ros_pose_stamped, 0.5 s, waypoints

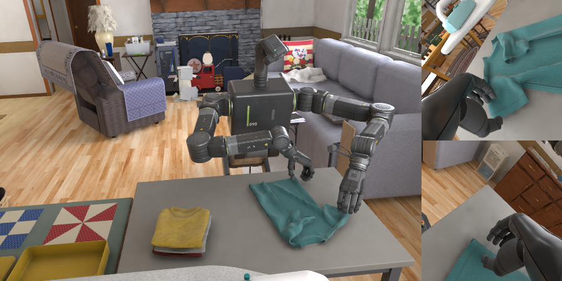R 385 91 835, 0 -3 -100, -15 99 -3, 27, tips 15 26 124, 21 68 125, 4 68 125, -13 68 121, -27 71 109. L 595 187 834, 3 -3 -100, -79 62 -4, 34, tips 15 -22 124, 21 -71 125, 4 -71 125, -13 -72 121, -27 -74 110. Base. Camera 1495 -334 1547, -90 6 -42, 8 100 -4
right_pose: {position: {x: 0.3852, y: 0.0912, z: 0.8347}, orientation: {x: 0.076, y: -0.997, z: 0.013, w: 0.003}}
right_gripper: {position: 0.0268}
right_thumb: {thumb_x: 0.0149, thumb_y: 0.0261, thumb_z: 0.1239}
right_index: {index_x: 0.0210, index_y: 0.0679, index_z: 0.1251}
right_middle: {middle_x: 0.0039, middle_y: 0.0678, middle_z: 0.1251}
right_ring: {ring_x: -0.0127, ring_y: 0.0681, ring_z: 0.1213}
right_little: {little_x: -0.0275, little_y: 0.0709, little_z: 0.1089}
left_pose: {position: {x: 0.5952, y: 0.1871, z: 0.8335}, orientation: {x: -0.437, y: 0.899, z: -0.019, w: 0.007}}
left_gripper: {position: 0.0342}
left_thumb: {thumb_x: 0.0145, thumb_y: -0.0222, thumb_z: 0.1241}
left_index: {index_x: 0.0211, index_y: -0.0712, index_z: 0.1253}
left_middle: {middle_x: 0.0041, middle_y: -0.0714, middle_z: 0.1255}
left_ring: {ring_x: -0.0129, ring_y: -0.0720, ring_z: 0.1212}
left_little: {little_x: -0.0273, little_y: -0.0738, little_z: 0.1095}
base: {forward: 0.0000, left: 0.0000, turn_left: 0.000}

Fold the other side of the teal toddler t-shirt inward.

right_pose: {position: {x: 0.3853, y: 0.0908, z: 0.8168}, orientation: {x: 0.076, y: -0.997, z: 0.002, w: -0.002}}
right_thumb: {thumb_x: 0.0150, thumb_y: 0.0258, thumb_z: 0.1240}
right_index: {index_x: 0.0210, index_y: 0.0675, index_z: 0.1254}
right_middle: {middle_x: 0.0039, middle_y: 0.0680, middle_z: 0.1251}
right_little: {little_x: -0.0274, little_y: 0.0707, little_z: 0.1089}
left_pose: {position: {x: 0.5927, y: 0.1803, z: 0.8160}, orientation: {x: -0.437, y: 0.899, z: -0.012, w: 0.002}}
left_gripper: {position: 0.0344}
left_thumb: {thumb_x: 0.0147, thumb_y: -0.0219, thumb_z: 0.1242}
left_index: {index_x: 0.0210, index_y: -0.0706, index_z: 0.1253}
left_middle: {middle_x: 0.0041, middle_y: -0.0708, middle_z: 0.1255}
left_ring: {ring_x: -0.0128, ring_y: -0.0721, ring_z: 0.1212}
left_little: {little_x: -0.0273, little_y: -0.0740, little_z: 0.1095}
